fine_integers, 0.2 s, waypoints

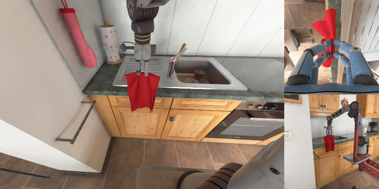R 754 215 1004, 14 0 -99, 99 0 14, 3, tips 18 -7 146, 18 12 147, -18 11 147, -18 -8 146. Base. Camera 328 195 1260, 72 4 -69, 6 -100 0
75350,21525,100416,21454,21504,1522,261,1821,-676,14597,1842,1185,14690,-1842,1096,14688,-1842,-765,14621,0,0,0

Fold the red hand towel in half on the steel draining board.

78872,21509,99193,21180,21229,2095,0,1825,968,13732,1842,-1456,13318,-1842,-1443,13337,-1842,1689,13260,-4,1,0
